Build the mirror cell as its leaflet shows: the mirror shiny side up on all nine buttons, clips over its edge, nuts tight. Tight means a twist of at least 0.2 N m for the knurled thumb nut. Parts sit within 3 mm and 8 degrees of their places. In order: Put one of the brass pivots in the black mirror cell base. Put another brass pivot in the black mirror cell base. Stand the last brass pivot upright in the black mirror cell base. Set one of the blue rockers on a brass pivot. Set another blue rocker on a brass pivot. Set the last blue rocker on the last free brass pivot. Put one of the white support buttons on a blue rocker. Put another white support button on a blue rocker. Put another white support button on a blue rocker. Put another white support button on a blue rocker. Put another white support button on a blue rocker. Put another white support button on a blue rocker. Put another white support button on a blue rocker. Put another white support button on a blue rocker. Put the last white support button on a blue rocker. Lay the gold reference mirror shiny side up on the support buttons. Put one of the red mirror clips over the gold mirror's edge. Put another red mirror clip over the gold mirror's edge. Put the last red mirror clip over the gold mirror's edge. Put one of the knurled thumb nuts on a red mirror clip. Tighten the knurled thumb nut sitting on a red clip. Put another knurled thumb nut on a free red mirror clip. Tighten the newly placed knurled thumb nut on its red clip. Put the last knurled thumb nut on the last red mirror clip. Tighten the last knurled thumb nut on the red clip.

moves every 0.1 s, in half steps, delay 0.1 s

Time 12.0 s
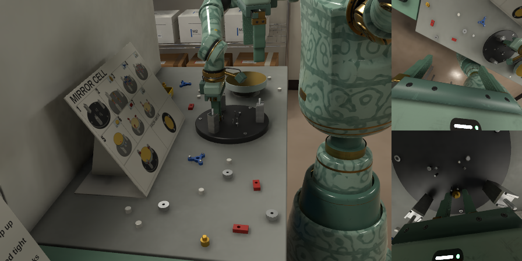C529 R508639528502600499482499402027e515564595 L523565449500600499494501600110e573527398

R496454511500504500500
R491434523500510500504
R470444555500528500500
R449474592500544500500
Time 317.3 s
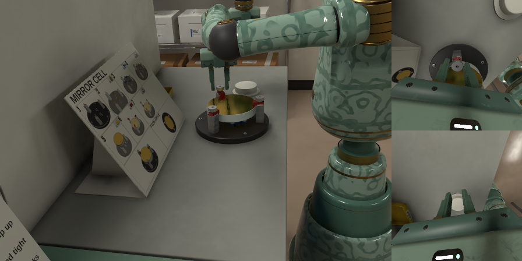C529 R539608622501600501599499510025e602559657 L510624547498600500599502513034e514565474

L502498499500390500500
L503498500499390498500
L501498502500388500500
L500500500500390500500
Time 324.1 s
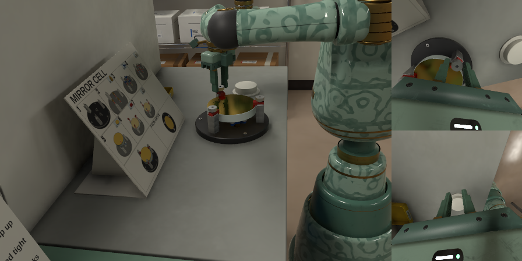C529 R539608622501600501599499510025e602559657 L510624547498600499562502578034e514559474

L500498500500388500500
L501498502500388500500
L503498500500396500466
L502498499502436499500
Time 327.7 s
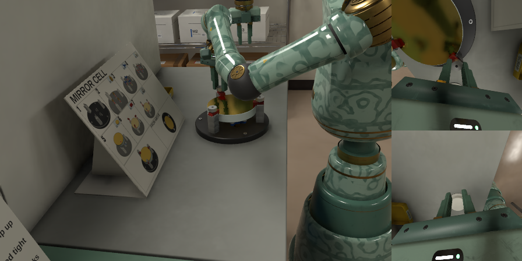C529 R539608622501600501599499510025e602559657 L510625545501600499423501564024e524594479

L500498500500500500500
hold
L500498500500498500515
L500498500500496500510
L500500500500486500500
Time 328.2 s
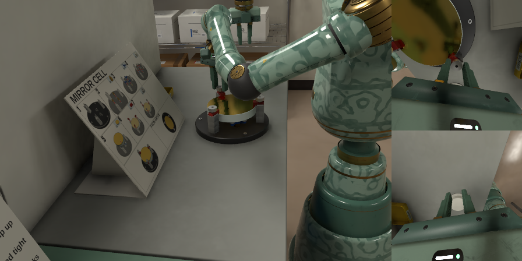C529 R539608622501600501599499510025e602559657 L509624545501600499423501564039e524594479

L502500499500452500500
L502500499500416500500e490484490
L500500500500396500500
L500498500500392500500
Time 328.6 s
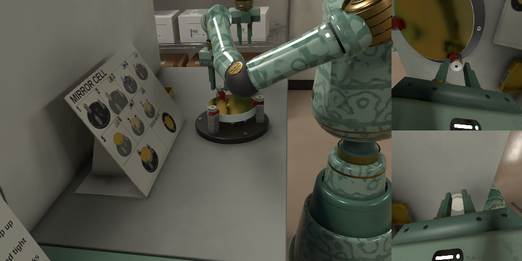C529 R539608622501600501599499510025e602559657 L510625545501600499404501527034e523591478

L502498499500394500500
L502500499501394502500e488478489
L502500499501394502500
L500498500502394499500
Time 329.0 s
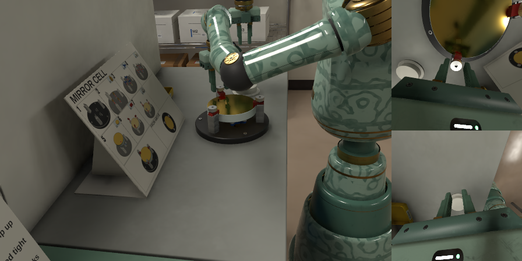C529 R539608622501600501599499510025e602559657 L511625544501600500412501452034e520586476

L500498500502394499500
L500500500500394500500e492478496
L502500499500394500500
L503498500500392500500
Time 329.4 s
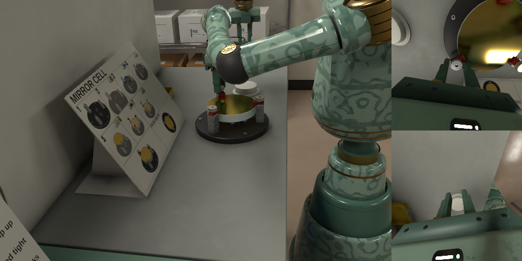C529 R539608622501600501599499510025e602559657 L511625545500600501471501404034e518580474

L500498500500394500500
L500500500500392500500
L500500500502394499500e494478499
L503498500502392499500
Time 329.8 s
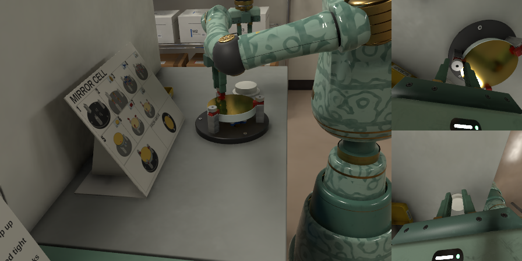C529 R539608622501600501599499510025e602559657 L512625546499600501547501412034e516574474

L502498499500392500500
L500498500500392500500
L500498500500392500500
L502498499499394498500
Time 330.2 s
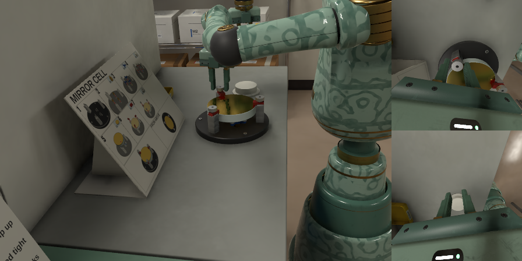C529 R539608622501600501599499510025e602559657 L511625547498600501596502471034e515569474

L502498499500396497500e497478503
L500498500500394500500
L500500500500394500500
L502498499500394500500
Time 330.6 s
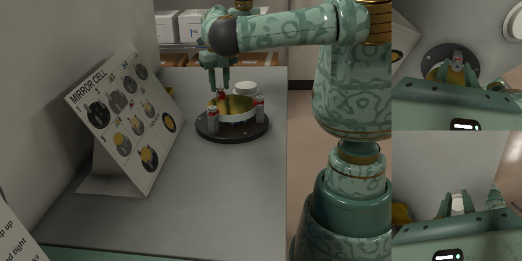C529 R539608622501600501599499510025e602559657 L510625547499600500589502546034e514563474

L502498499500394500500
L502498499500394500500
L502500499500392500500
L502498499500394500500
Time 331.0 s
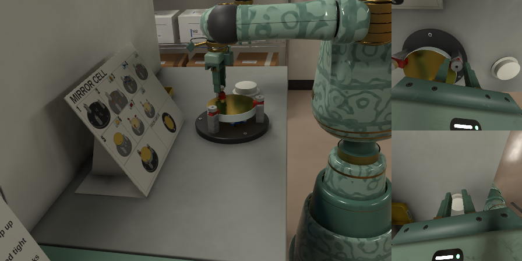C529 R539608622501600501599499510025e602559657 L509625547499600499531502595034e514556475

L500498500500394500500e502476506
L500498500501400502466
L500500500501438502500
L500498500502486499500
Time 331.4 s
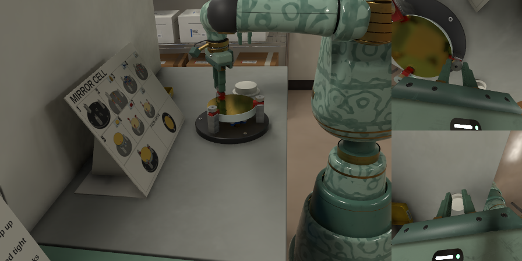C529 R539608622501600501599499510025e602559657 L509625546500600498461501592024e514551477

L501498502502540499500
L501498502500582500500
L500498500500602500500
L500498500500608500500
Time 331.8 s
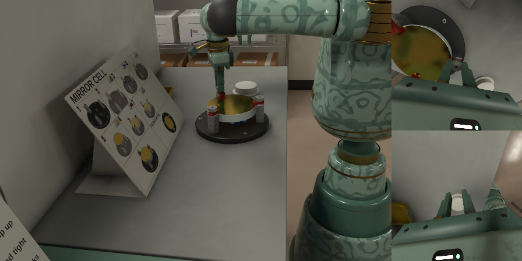C529 R539608622501600501599499510025e602559657 L509625546500600499494501600024e514552476

L500498500500606500500
L500498500500604500500
L500498500500602500500
L500498500500604500500
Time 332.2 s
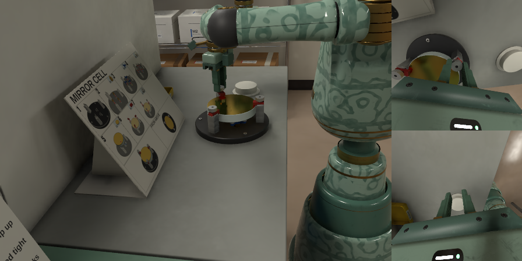C529 R539608622501600501599499510025e602559657 L510625547499600499565501576024e514558475

L500500500500604500500
L499500498500606500500
L499500498500604500500
L499500498500602500500
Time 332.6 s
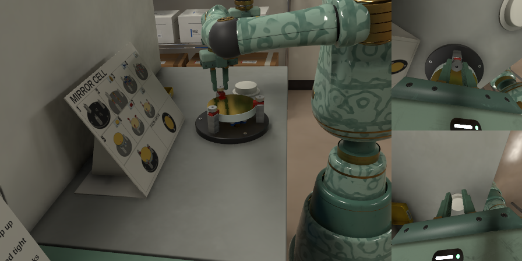C529 R539608622501600501599499510025e602559657 L511625547499600500599501511024e514564474

L499500498500604500500e505534496
L499500498500602500500
L499500498500602500500
L499500498500604500500
